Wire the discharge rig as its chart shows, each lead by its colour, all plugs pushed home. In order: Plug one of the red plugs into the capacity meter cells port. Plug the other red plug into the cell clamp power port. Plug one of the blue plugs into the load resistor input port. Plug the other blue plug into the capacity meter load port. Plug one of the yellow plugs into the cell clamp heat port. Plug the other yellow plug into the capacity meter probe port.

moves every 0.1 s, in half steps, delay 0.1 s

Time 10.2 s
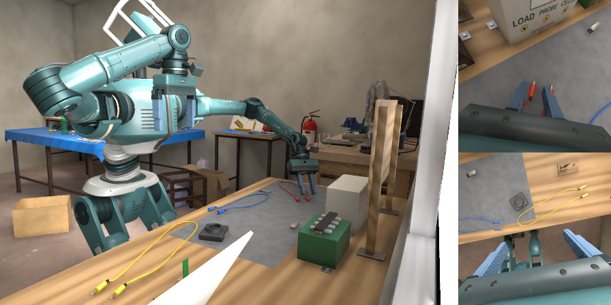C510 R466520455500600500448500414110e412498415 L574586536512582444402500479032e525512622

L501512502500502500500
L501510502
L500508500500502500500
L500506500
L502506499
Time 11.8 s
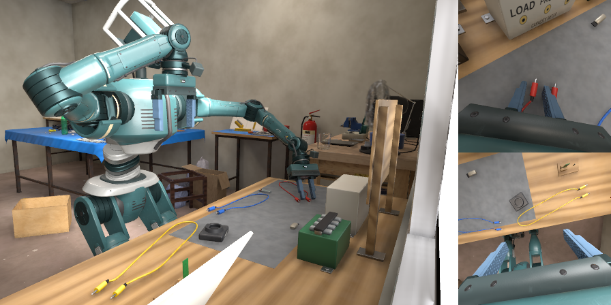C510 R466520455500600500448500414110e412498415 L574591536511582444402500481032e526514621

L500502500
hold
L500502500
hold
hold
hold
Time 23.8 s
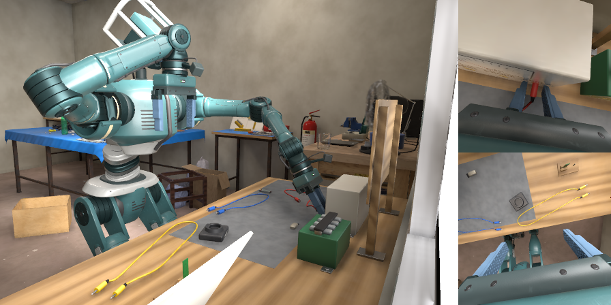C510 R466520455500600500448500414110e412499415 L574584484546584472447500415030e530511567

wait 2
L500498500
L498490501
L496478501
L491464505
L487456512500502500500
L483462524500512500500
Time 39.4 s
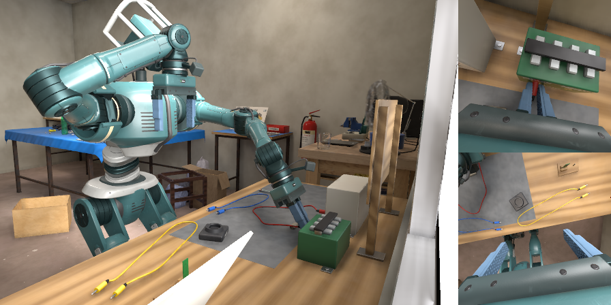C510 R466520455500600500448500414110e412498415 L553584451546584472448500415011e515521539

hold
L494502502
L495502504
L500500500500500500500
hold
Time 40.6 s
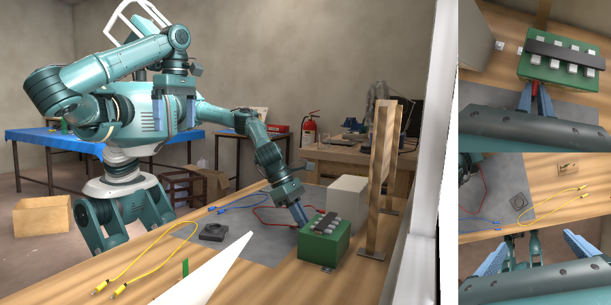C510 R466520455500600500448500414110e411498415 L553584451546584472448500415017e515521539

hold
hold
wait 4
L498494501
L497486503
L493470504
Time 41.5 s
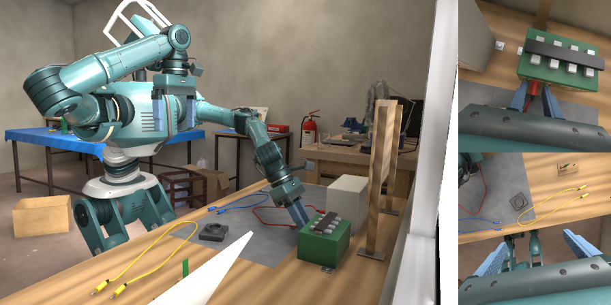C510 R466520455500600500448500414110e412498415 L552583451546584472448500415030e515521539

L487458506
L478458511500508500500
L470468518500520500500
L462480527497530499500
L456486533497534499500
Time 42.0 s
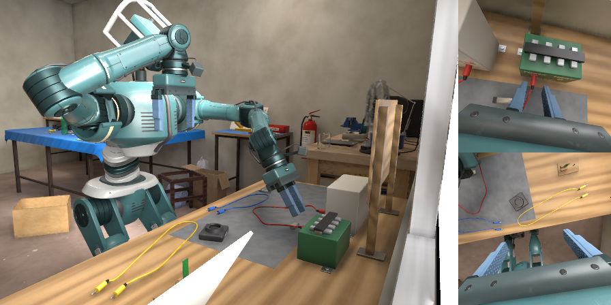C510 R466520455500600500448500414110e411498415 L547574455544584467440500420030e520515545

L453490536497536499500
L449492537498536501500
L449496539498536501500
L452496540499534498500
L455500537499534498500
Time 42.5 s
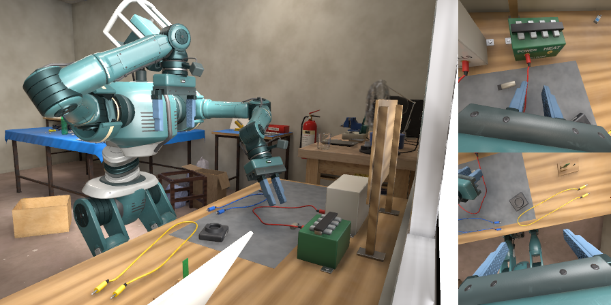C510 R466520455500600500448500414110e411498415 L534571465532582453417499444030e528512562

L456500535500536500500
L458502534501536502500e511492547
L458504534501536502500
L460506533500534500500
L460504533500534500500
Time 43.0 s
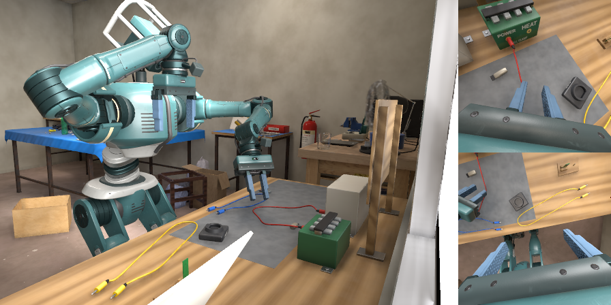C510 R466520455500600500448500414110e412499415 L522572474515582445403500474030e532511575

L460506533501536502500
L461506535501536502500e503496537
L461508535500534500500
L460510533500534500500
L460512533500536500500
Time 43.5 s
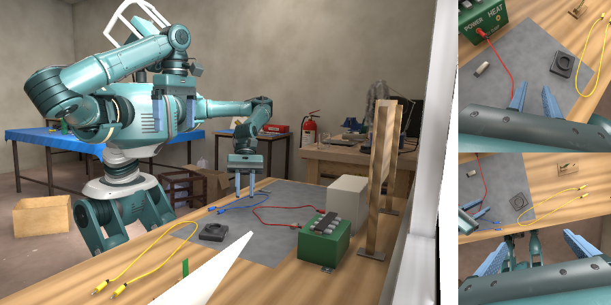C510 R466520455500600500448500414110e412499415 L511573484496582443400500506030e533510585

L462512533500536500500
L462514533500536500500e500502521
L465516534501536502500
L467518536501536502500
L468520537500534500500
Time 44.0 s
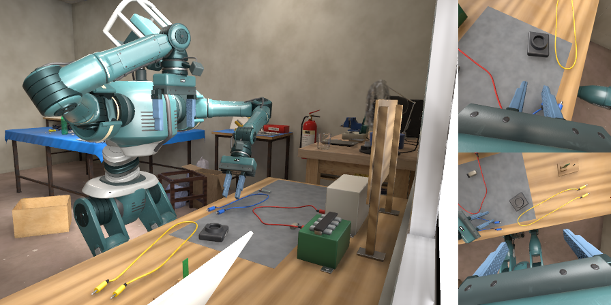C510 R466520455500600500448500414110e411498415 L501577493477582447408500539030e533512591

L470516532500530500500
L474514525502526499500
L485510517500520500500
L489508512500512500500
L495504506500506500500
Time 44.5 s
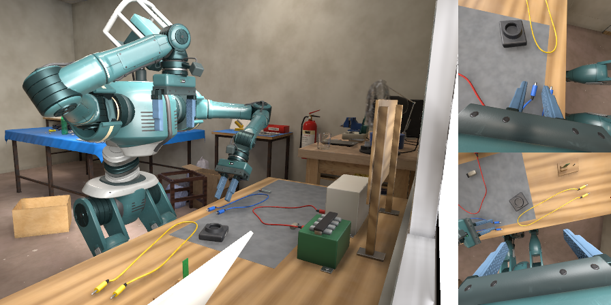C510 R466520455500600500448500414110e411498415 L495581500466582454420500559030e533515595

hold
L500500500
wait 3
L500502500
L500508500
L500514500
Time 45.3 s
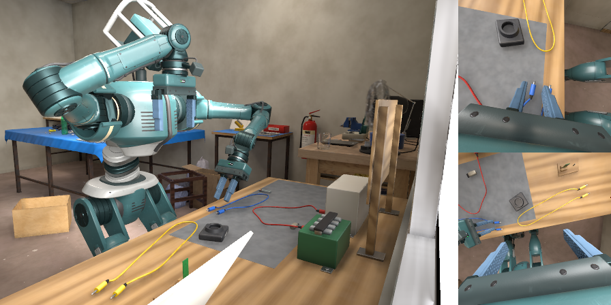C510 R466520455500600500448500414110e411498415 L494581500465582454421500561030e532516595

L498518501500502500500
L498520501
L498524501502502499500
L501526502502504499500
L501524502
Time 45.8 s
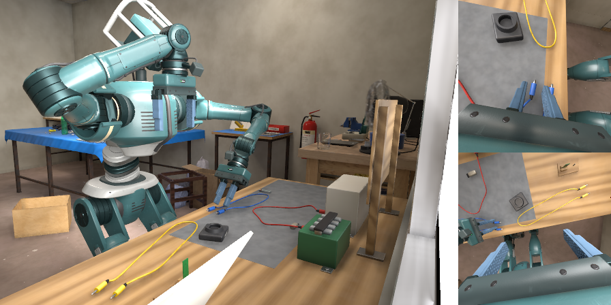C510 R466520455500600500448500414110e411498415 L494586500464582455421500562030e532519594

L500518500
L500512500
L500510500
hold
hold
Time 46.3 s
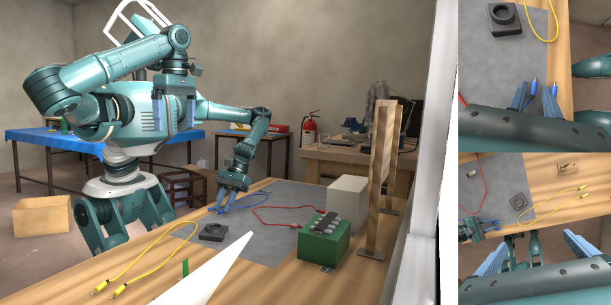C510 R466520455500600500448500414110e411498415 L494591500464582456422499563030e532521593

L500500500500500500470
hold
hold
hold
hold
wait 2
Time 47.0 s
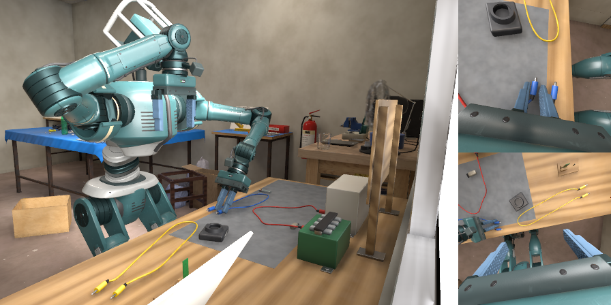C510 R466520455500600500448500414110e411498415 L494591500464582456422499563015e532521593

hold
hold
hold
L502492499e502490499
L502484499500498500500
L506468500500496500500
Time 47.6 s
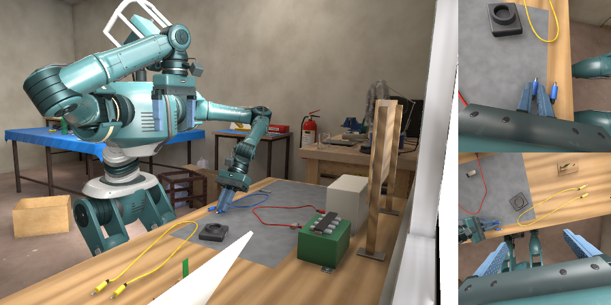C510 R466520455500600500448500414110e411498415 L494590500464582456422499563011e532520593

L511452501498492501500
L518440503498486501500
L526436502500482500500
L537438503500476500500
L544442505500468500500e494462529
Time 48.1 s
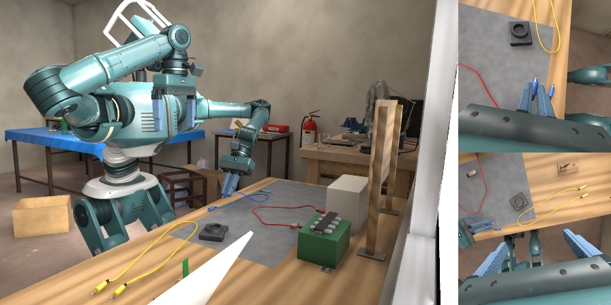C510 R466520455500600500448500414110e412499415 L499576501470582451415500553011e532514598

L555444508500464500500
L564446509500464500500
L569454512500466500500
L575458512500464500500
L576464514500464500500
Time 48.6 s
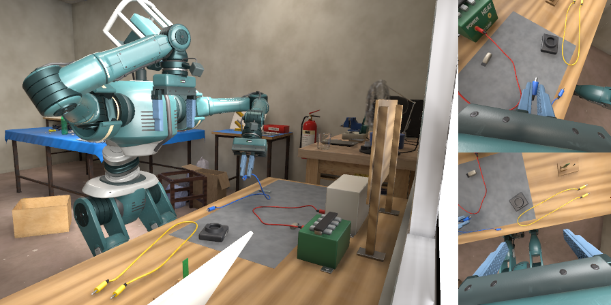C510 R466520455500600500448500414110e411498415 L515562504487582444403500523011e530505608

L578468515500464500500
L579478519500464500500
L581484523500466500500e490486520
L577494526502468499500
L574498527501470497500
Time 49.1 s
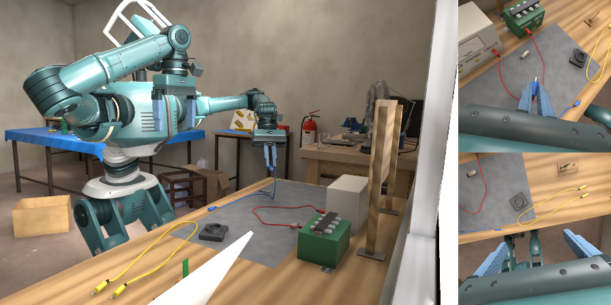C510 R466520455500600500448500414110e411498415 L537555509505582443401499490011e528502614

L573504532499470498500
L574510535500470500500
L573516538500470500500
L576520541500470500500
L575522544500472500500
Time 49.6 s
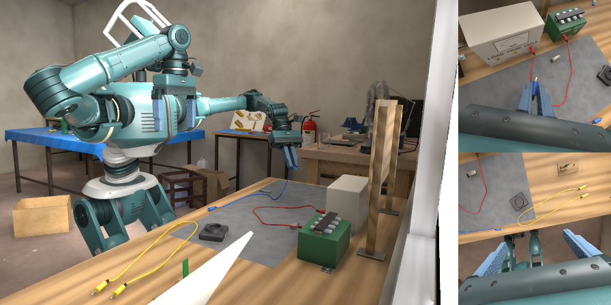C510 R466520455500600500448500414110e412499415 L556558518521582446407500463011e526503619

L576524543500472500500
L575526544500470500500e499504504
L575526544502470499500
L571526545501472497500
L569528545500472500500
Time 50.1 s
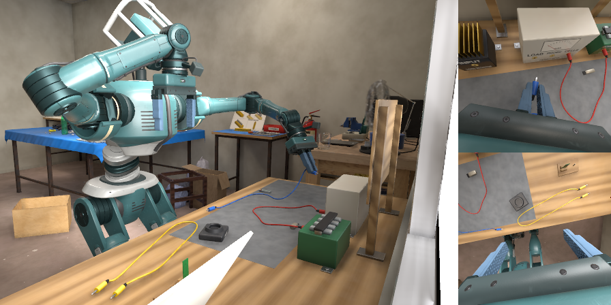C510 R466520455500600500448500414110e411498415 L577564530534582454421499439011e525506622

L566528549500474500500
L564530549500476500500
L560536550499478498500
L557542549499480498500e503512495
L556546545500482500500
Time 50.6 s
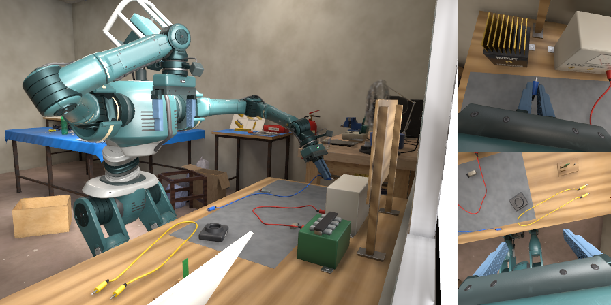C510 R466520455500600500448500414110e411498415 L594573543544582463436499423011e525509622

L557542534500484500500
L551538522502486499500
L543528510502490499500
L530518501499494498500
L519510500
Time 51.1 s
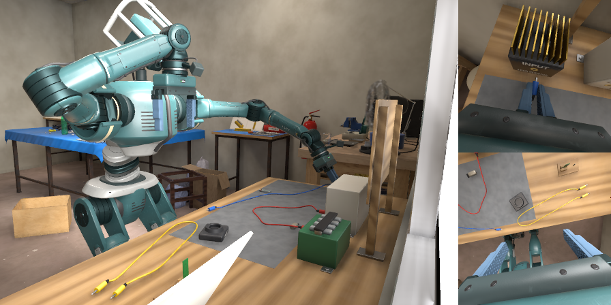C510 R466520455500600500448500414110e411498415 L607583550548582469446500416011e528514616

hold
hold
L499500498
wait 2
L502500499
L506500498
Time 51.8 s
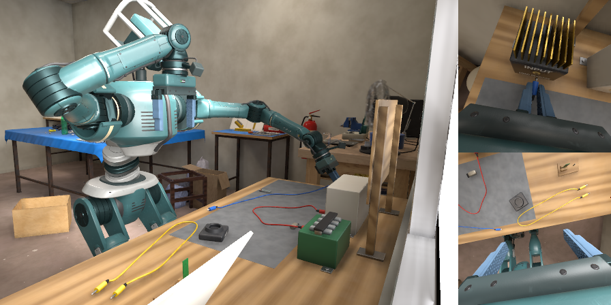C510 R466520455500600500448500414110e411498415 L609584550549582469447500415011e528515614

L508498498
L506498498
hold
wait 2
L502500499
L506500498
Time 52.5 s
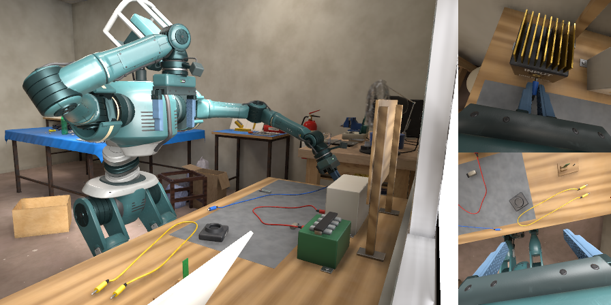C510 R466520455500600500448500414110e411498415 L610584550549582469447500415011e529515613

L505500496
L505500496
L505500496
L505500496
hold
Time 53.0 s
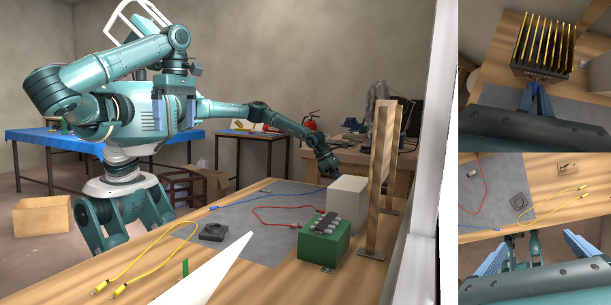C510 R466520455500600500448500414110e411498415 L611584549549582469447500415011e529515611

L503500497
L503500497500500500500
L505500496
hold
L503500497
hold
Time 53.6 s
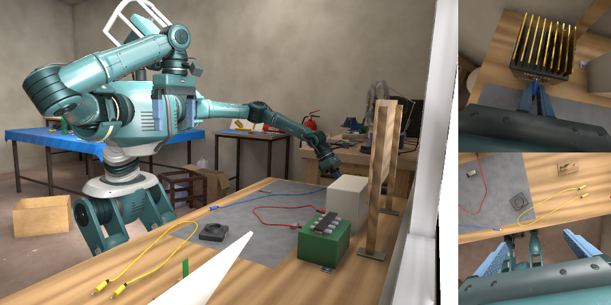C510 R466520455500600500448500414110e411498415 L612584549548582470447500415011e530516610

L505500496
hold
L506500494
hold
L506500494
L508500493
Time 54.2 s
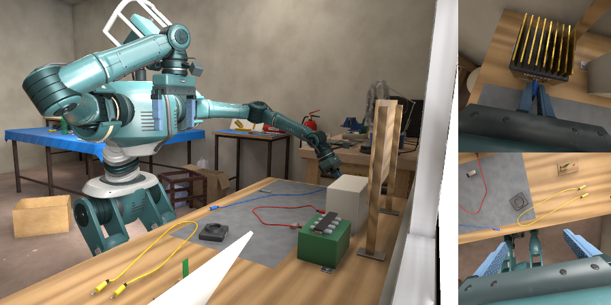C510 R466520455500600500448500414110e411498415 L612584549548582470447500415011e530516610

hold
L508500493
L510498493500500500500
hold
L510500493
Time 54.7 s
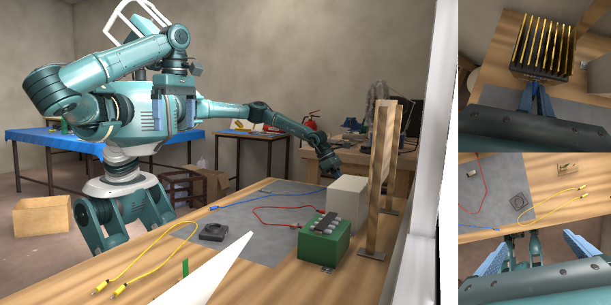C510 R466520455500600500448500414110e411498415 L612584549547583470447500415011e530516609

L508500493500500500500
L508500493
L508500493500500500500
L508500493500500500500
hold
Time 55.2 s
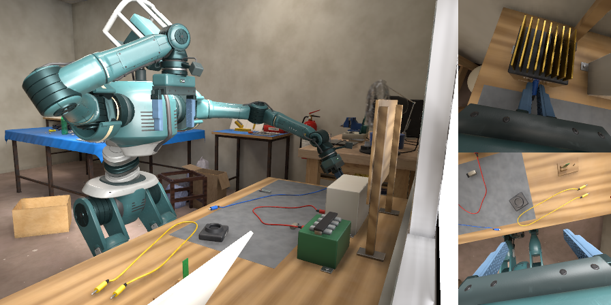C510 R466520455500600500448500414110e411498415 L613584548546584471447500415011e530516607

L510500493500500500500
L502502499
hold
hold
hold
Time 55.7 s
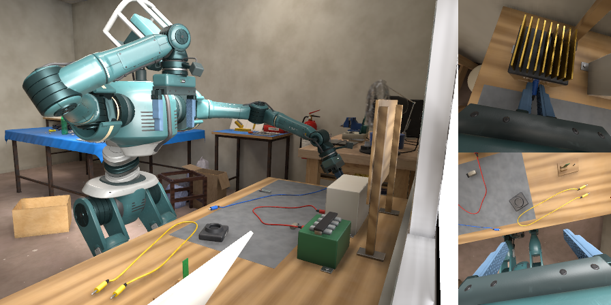C510 R466520455500600500448500414110e411498415 L613584548545585472447500415011e530516607

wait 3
L500502500
L498502501
hold
L497502503
hold
L495502504
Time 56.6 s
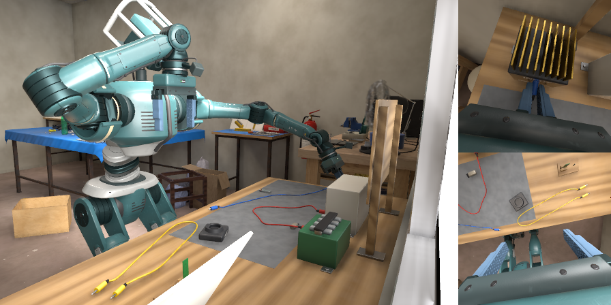C510 R466520455500600500448500414110e411498415 L613584548546584471447500415011e530516608

hold
hold
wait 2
L499502503501500504519
L500502500
L502502499
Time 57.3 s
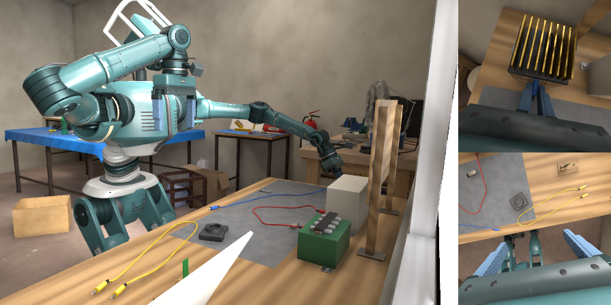C510 R466520455500600500448500414110e411498415 L613584548545585471447499415016e530516608

hold
hold
hold
L499492503
L495480504
L492464507
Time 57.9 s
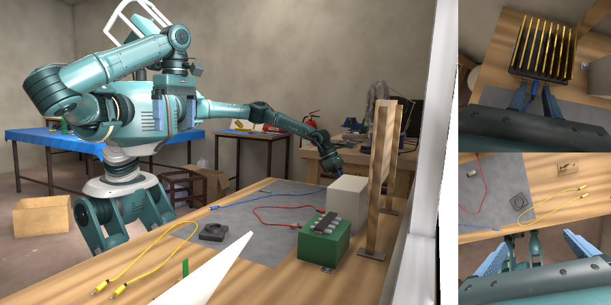C510 R466520455500600500448500414110e411498415 L613583548545585472447499415030e530516607

L486452509499502498500
L472458505499512498500
L455468497499524498500
L441474487498532501500
L430476478498534501500
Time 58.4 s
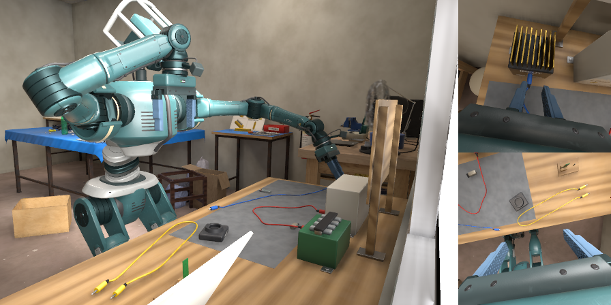C510 R466520455500600500448500414110e411498415 L605573549542584466437500422030e528511616

L422478472497536499500
L416484468497536499500
L409488466497534499500
L406490462498534501500
L408492462498534501500e490494516
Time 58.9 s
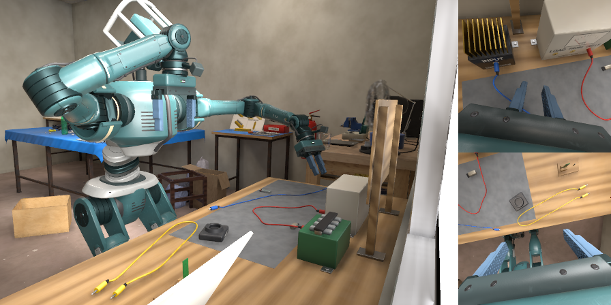C510 R466520455500600500448500414110e411498415 L583568541530583453416500446030e523510626

L409498464498536501500
L413500469497536499500
L416500472500536500500
L416500472500536500500
L418504471500534500500
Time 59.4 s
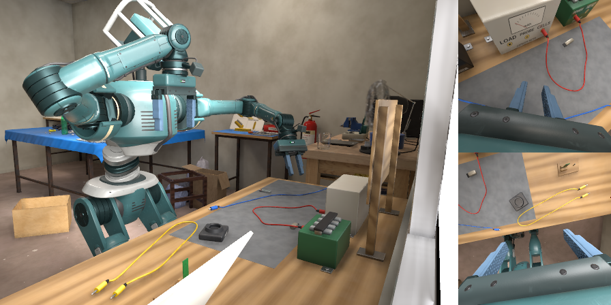C510 R466520455500600500448500414110e411498415 L559567532514582445403500477030e521510630

L416506472501534502500
L416508474501536502500
Re500502500 L414510475498536501500e507498489
L414510475498536501500
L416510474500534500500
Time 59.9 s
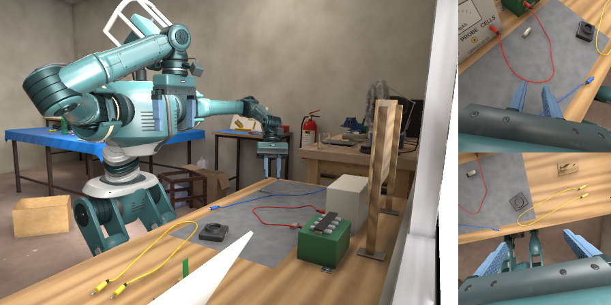C510 R466520455500600500448500414110e411498415 L536569524495582443400500509030e522511628

L414514473501534502500
L416516472501534502500
L418516473500534500500
L416520474500536500500
L416524472500536500500
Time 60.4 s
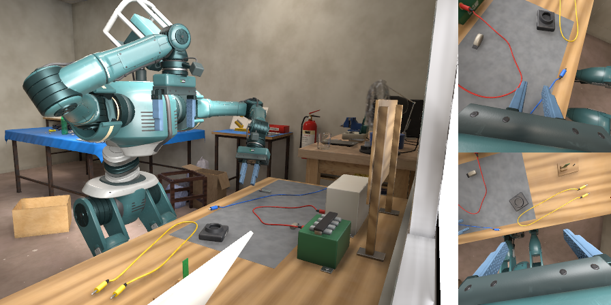C510 R466520455500600500448500414110e411498415 L513573517477582448408500540030e526512620

L416528472500534500500e520510443
L418530473500534500500
L428526479500530500500
L445522484501522502500
L465514488498514501500
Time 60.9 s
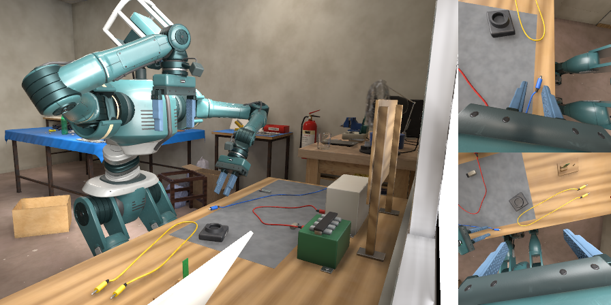C510 R466520455500600500448500414110e411498415 L492580510463582457425500566030e531516605

L477508493498508501500
L489502497500504500500
hold
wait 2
L500502500
L500506500
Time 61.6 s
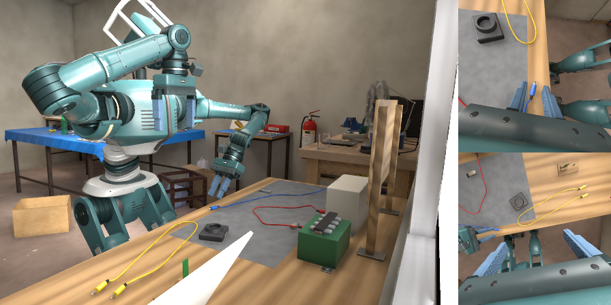C510 R466520455500600500448500414110e411498415 L488581509460582459429500570030e532518601

L501510502500502500500
L501514502500504500500
L500520500
L498524501500504500500
L501526502500504500500
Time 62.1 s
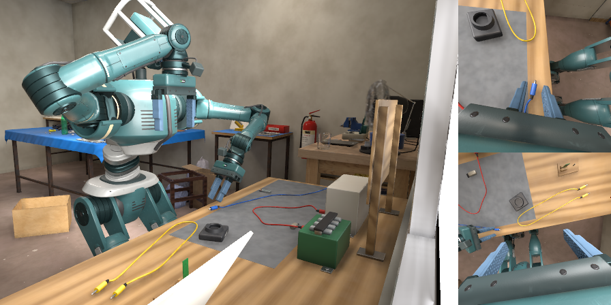C510 R466520455500600500448500414110e411498415 L488585509459582460430500571030e531519600

L501524502500504500500
L499522503
L500518500500502500500
L502510499
L501506502
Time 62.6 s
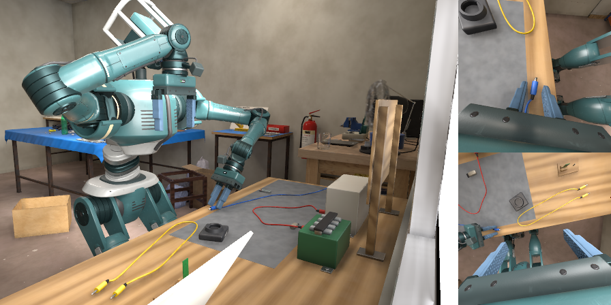C510 R466520455500600500448500414110e411498415 L488591509458582461432500573030e531523599

hold
hold
L498502501500500500470
hold
hold
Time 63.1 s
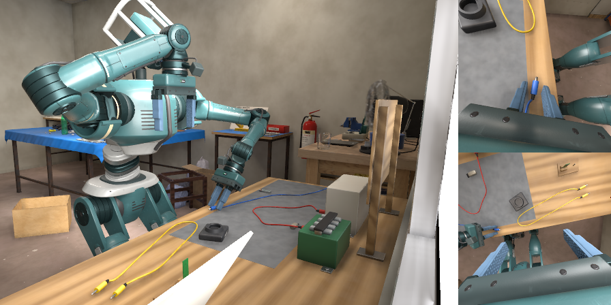C510 R466520455500600500448500414110e411498415 L488591509458582461432500573025e531523600

hold
hold
hold
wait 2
L502494499
L504484499500496500500
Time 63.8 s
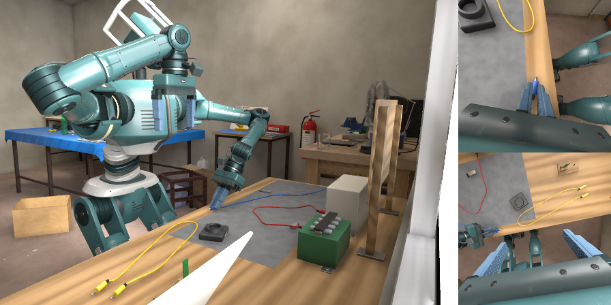C510 R466520455500600500448500414110e411498415 L488591509458582461432500574011e531523600

L505468496500494500500
L506452494500490500500
L511436494500484500500
L517428495500480500500e501456516
L528426495500474500500
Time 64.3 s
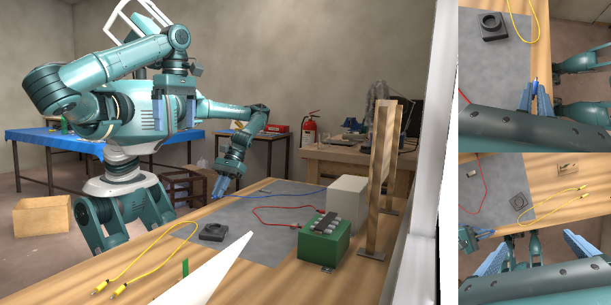C510 R466520455500600500448500414110e411498415 L490579509462582457425500566011e531518602

L536426495500468500500
L547424496500464500500
L554426498500464500500
L560430498500464500500
L563438499500466500500
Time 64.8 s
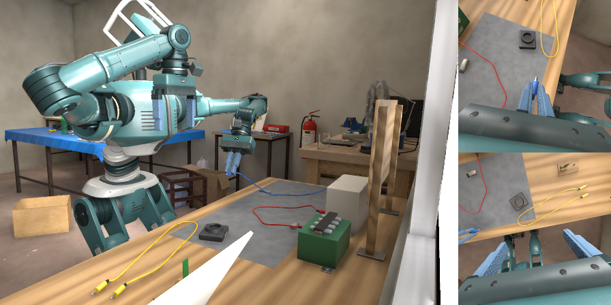C510 R466520455500600500448500414110e411498415 L502559508477582448408500540011e530507609

L565442500500464500500
L566448502500464500500e491470518
L566460504500464500500
L564472505500464500500
L565486507500464500500
